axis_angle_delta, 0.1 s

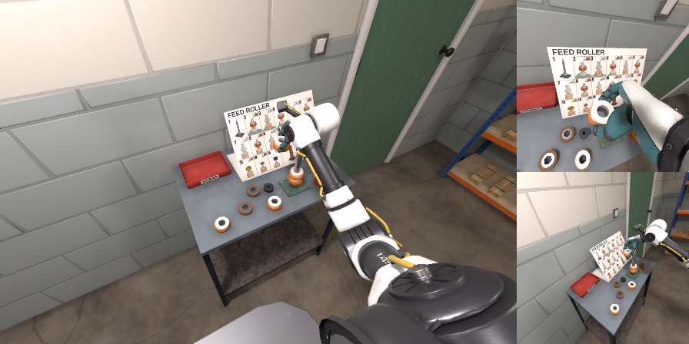R 573 -381 255, 24 35 -90, 82 -57 0, 49, tips 16 14 125, 24 77 125, 7 79 125, -10 43 56, -22 42 51. Base. Head -26 46. Camera 65 -41 753, 61 -30 -73, -45 -90 0

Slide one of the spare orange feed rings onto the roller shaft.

position: -2.0 -4.5 2.6; rotation: 0.02 0.02 -1.00 3.0; gripper: 3.4; thumb: 0.4 4.6 -1.6; index: -0.2 -2.1 -0.5; middle: -0.1 -2.4 -0.8; ring: 0.0 -0.1 0.0; little: 0.0 0.0 0.0
base: 0.0 0.0 0.0
